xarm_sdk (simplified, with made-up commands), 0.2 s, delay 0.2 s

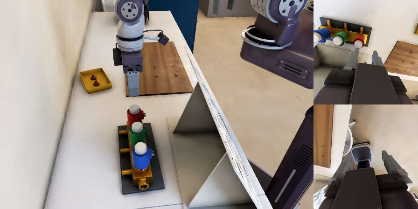R 452 -146 217, 0 0 -100, 0 -100 0, 94. L 247 508 175, 0 0 -100, 87 -50 0, 42. Base. Camera -235 828 571, 59 -51 -63, -64 -77 2
right.set_servo_cartesian([452.4, -145.6, 217.0, 179.9, 0.1, 0.0])
right.set_gripper_position(850)
left.set_servo_cartesian([246.6, 508.0, 174.9, 179.8, 0.0, 60.3])
left.set_gripper_position(380)
base.move(0.0, 0.0, 0.0)

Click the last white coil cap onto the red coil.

right.set_servo_cartesian([453.3, -145.5, 216.5, 180.0, 0.1, 0.0])
left.set_servo_cartesian([321.1, 465.8, 183.8, 179.7, 0.1, 60.3])
left.set_gripper_position(850)
base.move(0.2, 0.0, 0.0)
